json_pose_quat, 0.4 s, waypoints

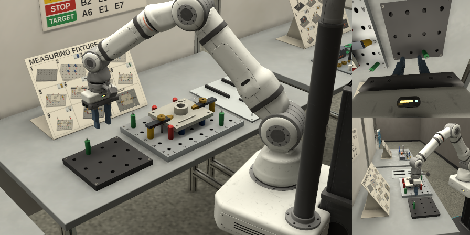R 637 107 127, -1 0 -100, 26 97 0, 33. Camera -390 1185 949, 49 -72 -48, -83 -56 0
{"arm": {"position": [0.637, 0.107, 0.127], "rotation": [0.005, -0.129, -0.992, 0.001], "gripper": 0.033}}

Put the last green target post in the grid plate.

{"arm": {"position": [0.669, 0.154, 0.102], "rotation": [0.003, -0.129, -0.992, -0.002]}}
